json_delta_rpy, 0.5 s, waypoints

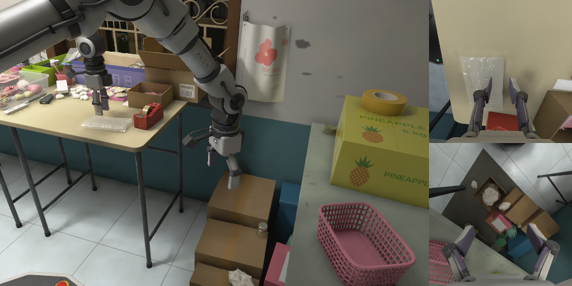R 632 -127 785, 0 0 -100, 0 100 0, 96. L 429 393 794, 0 -1 -100, 62 79 -1, 34. Camera 300 -670 1253, 42 75 -50, 88 -47 4

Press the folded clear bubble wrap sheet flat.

{"right": {"position": {"x": 0.5, "y": -0.4, "z": -0.5}}, "left": {"position": {"x": -1.9, "y": 32.8, "z": -25.5}, "rotation": {"roll": 0.8, "pitch": 0.2, "yaw": 0.9}}}
